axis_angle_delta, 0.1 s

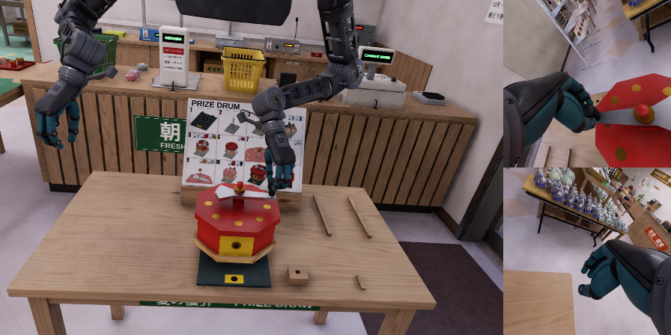R 386 -341 1142, 0 0 -100, 92 -38 0, 22, tips 15 29 124, 24 66 126, 7 65 125, -10 41 66. L 285 178 1038, -1 0 -100, -86 -52 0, 23, tips 15 -27 124, 24 -66 125, 6 -64 125, -10 -40 59. Base. Camera 1110 122 1516, -88 -1 -47, -7 99 10

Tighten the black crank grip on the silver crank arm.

right position: 0.0 0.0 0.0; thumb: 0.0 0.0 0.0; index: 0.0 0.0 0.0; middle: 0.0 0.0 0.0; ring: 0.0 -0.1 0.0
left position: -0.1 -0.1 0.0; rotation: -0.01 -0.01 -1.00 29.5; gripper: 0.8; thumb: 0.1 -1.0 -0.2; index: -0.1 0.6 -0.2; middle: 0.0 0.5 -0.2; ring: 0.0 -0.1 -0.2
base: 0.0 0.0 0.0
